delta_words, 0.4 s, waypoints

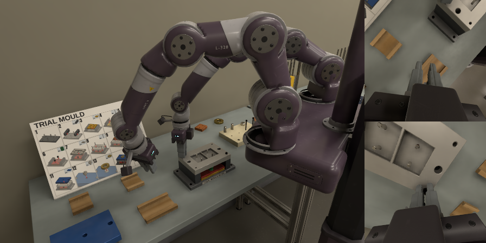R -26 549 820, 0 100 -1, -30 -1 -95, 9. L -131 495 664, 18 91 37, 90 0 -44, 14. Base. Camera 644, -2 44 90, 100 5 0

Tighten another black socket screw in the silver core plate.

R away 1 cw 45 tipright 1 close 1 L right 0 B500500500
